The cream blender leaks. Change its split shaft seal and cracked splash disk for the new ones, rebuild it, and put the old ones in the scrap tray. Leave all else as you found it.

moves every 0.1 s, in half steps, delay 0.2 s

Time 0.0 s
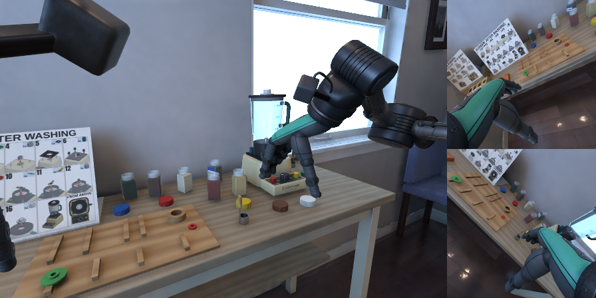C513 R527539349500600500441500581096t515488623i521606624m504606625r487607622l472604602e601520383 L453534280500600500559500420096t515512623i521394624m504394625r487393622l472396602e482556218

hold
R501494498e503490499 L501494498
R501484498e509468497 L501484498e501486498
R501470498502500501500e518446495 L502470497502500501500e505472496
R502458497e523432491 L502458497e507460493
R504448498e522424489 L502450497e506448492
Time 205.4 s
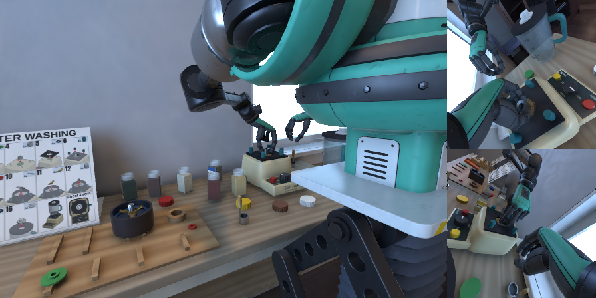C513 R573546486474596502404474506010t515535624i521559625m504560625r488560622l473562609e633453429 L538554466499600499409499458022t515472624i525436625m506434625r490460561l480461555e483494383

L500498500500448500500t502480494m500507497r500499497l500499498
L500498500500448500500i498511497m500508497
L500498500500448500500t503480494l500499499
L500496500500446500500t503479493r499499499l500499499
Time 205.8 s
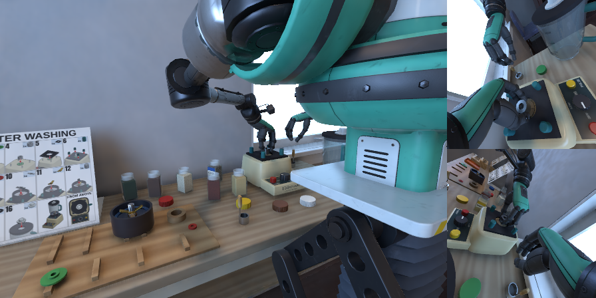C513 R573546486474596502404474506010t515535624i521559625m504560625r488560622l473562609e633452429 L539554466500600499430499429022t515472624i525436625m506434625r490459557l479460552e476491381

L500498500500446500500t503478493i497512496m500509497
L500498500500446500500r500499499l500499499
L500498500500448500500t503477493r500498499
L497498501499448502500m499510496e512494508
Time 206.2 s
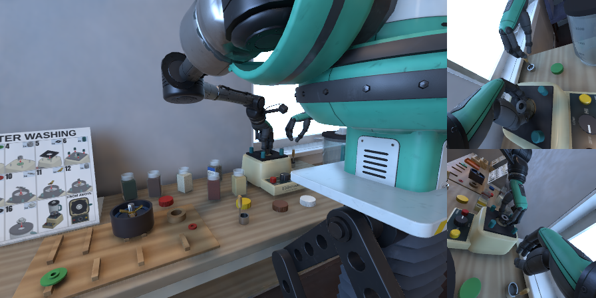C513 R573546486474596502404474506010t515535624i521559625m504560625r488560622l473562609e633452429 L539554466500600499460500408022t515472624i524436626m507434625r490458556l478459551e474489381

L497496501499446502500e516494511
L497496501502446501500e521500512
L498498499502446501500e526504511
L498496499500448500500
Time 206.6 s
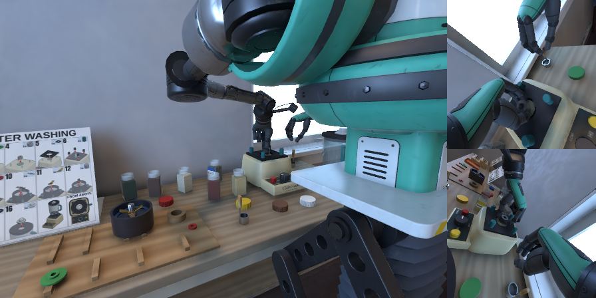C513 R574546486474596502404474506010t515535624i521559625m504560625r488560622l473562609e633453429 L539554466500600499496499400022t516472625i524435626m506435625r490457556l478458551e477489382

L497496501499448502500
L497496501499448502500
L498496499499446502500
L498496499500446500500
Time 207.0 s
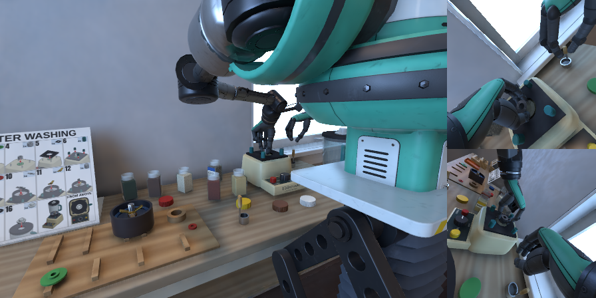C513 R574546486474596502404474506010t515535624i521559625m504560625r488560622l473562609e633452429 L539554466500600499532499405022t516472625i524435626m506435625r490457556l478458551e484491385

L498496499500448500500e549500514
L498496499500448500500e551498514
L498496499501450503500
L501496498501452503500
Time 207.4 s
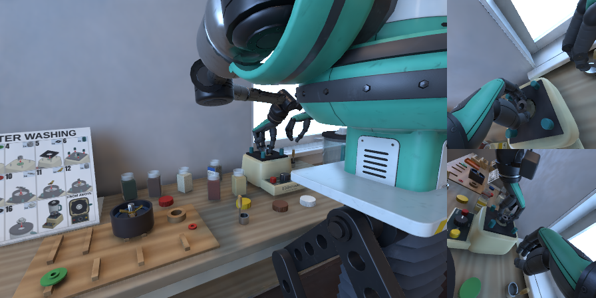C513 R573546486474596502404474506010t515535624i521559625m504560625r488560622l473562609e633452429 L539554466501600500564499424022t516472625i524435626m506435624r490457556l478458551e494491388

L501496498499462502500
L499494497500476500500t501477492i498513496m500508497
L499496497500488500500
hold
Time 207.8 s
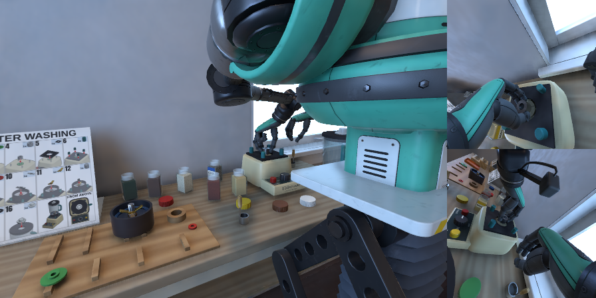C513 R573546486474596502404474506010t515535624i521559625m504560625r488560622l473562609e633452429 L539553466500600499583500444022t516472625i524435626m506435625r490457556l478458551e503492389

hold
hold
hold
L499498497500500500500
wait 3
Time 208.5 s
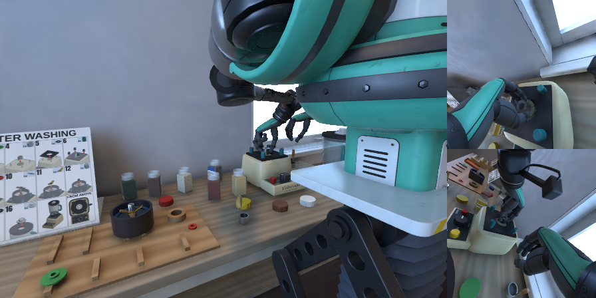C513 R573546486474596502404474506010t515535624i521559625m504560625r488560622l473562609e633452429 L539553466500600500584500446023t516472625i524435626m506434625r490457556l478458551e504492389

Lt500485496i498509498m500506498
Lt500497499i500502499m500502499
Lt500501500i500499500m500499500
Lt500501500i500499500m500499500
Lt500501500i500498500m500498500
Lt500502500i500498500m500498500
L500500500t500507500i499493500m500494500r500501502l500501501
Li499493499m500494500r500504503l501503503
Lt499505499r500501505l500502505
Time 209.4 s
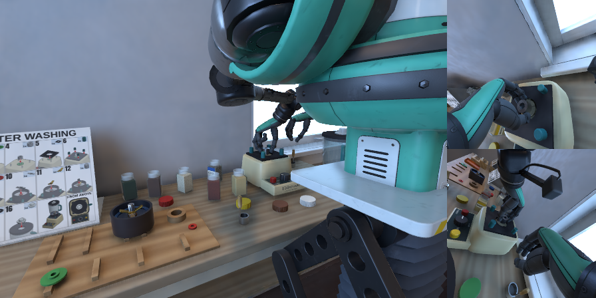C513 R573546486474596502404474506010t515535624i521559625m504560625r488560622l473562609e633452429 L539553466500600500584500446031t516476625i524430626m506430625r490457556l478459551e504492389

Lt499502500i500499500r500501503
Lr500499505l500500502
Ll501500502
L500498500500502500500
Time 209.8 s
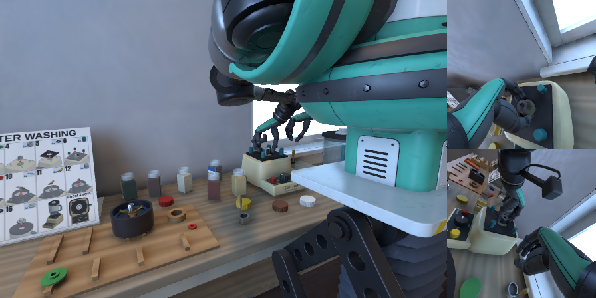C513 R573546486474596502404474506010t515535624i521559625m504560625r488560622l473562609e633452429 L539553466500600499584500445040t515481625i524425626m506426625r490459562l478461556e504492389

L500496500500510500500r500500502l500500502
L497496501500522500500l500500502
L498498499500538500500r500501501
L498500499500552500500r500501501l500500501
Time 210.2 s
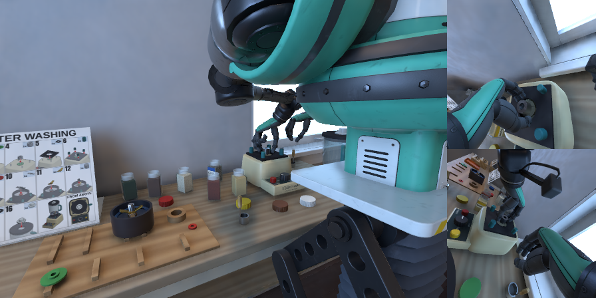C513 R573546486474596502404474506010t515535624i521559625m504560625r488560622l473562609e633452429 L539553466500600499580500440040t515481625i524426626m506426625r490459565l479461558e501492389

L500500500500560500500
L500500500499562497500e439492487
L501500498499562497500e441490486
L498500499501562498500e445490484
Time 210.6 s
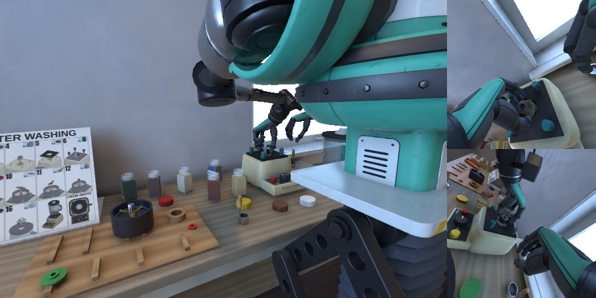C513 R573546486474596502404474506010t515535624i521559625m504560625r488560622l473562609e633452429 L539553466500600499551500414040t515481625i524426626m506426625r490460566l478461559e490492386

L498502499500562500500e451494483
L498498499498562499500e455494484
L500500500499562497500e461496486
L499498502499562497500e467494487
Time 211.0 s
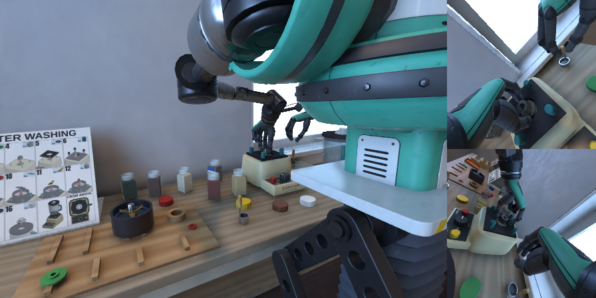C513 R573546486474596502404474506010t515535624i521559625m504560625r488560622l473562609e633453429 L539554466499600499509499400040t515481625i524426626m506426625r490460566l478461559e480490383

L500498500501562498500e476492489
L500500500501562498500
L501500498501562498500
L500502500498562499500
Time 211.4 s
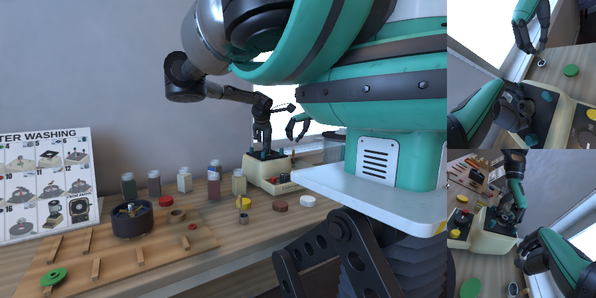C513 R573546486474596502404474506010t515535624i521559625m504560625r488560622l473562609e633452429 L539553466499600500466499406040t515481625i524426626m506426625r490460566l478461559e475488381

L499498502498562499500
L499500502500562500500
L498500499501562498500
L500500500500562500500
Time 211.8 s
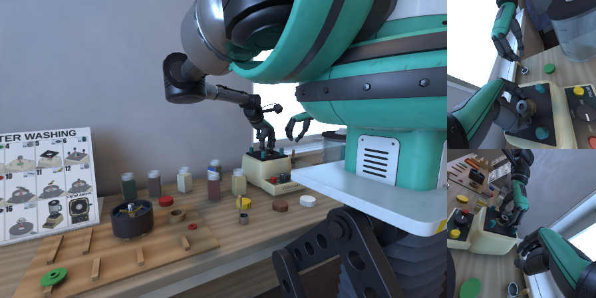C513 R573546486474596502404474506010t515535624i521559625m504560625r488560622l473562609e633452429 L538554466499600499430499429040t515481625i524426626m506426625r490460566l478461559e476490381

L500500500500560500500
L500500500500556500500
L501500498500542500500
L501500498500526500500
